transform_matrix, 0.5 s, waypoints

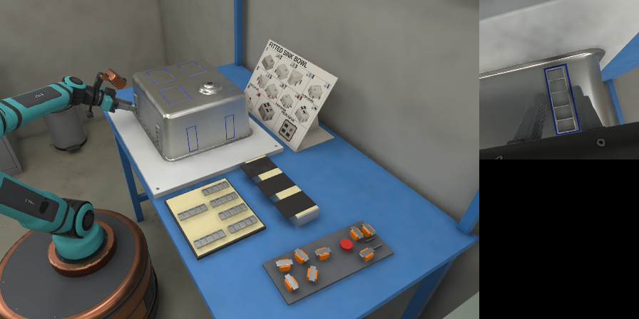R 437 93 63, 82 -21 -53, 25 97 0, 36. Base. Camera -126 -1105 794, 55 56 -63, 71 -70 0
matrix: -0.511 0.246 0.824 0.437 0.129 0.969 -0.209 0.093 -0.850 0.000 -0.527 0.063; gripper: 0.036
base: 0.000 0.000 0.000

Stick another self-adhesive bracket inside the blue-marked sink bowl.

matrix: -0.512 0.246 0.823 0.426 0.130 0.969 -0.209 0.094 -0.849 0.000 -0.528 0.064
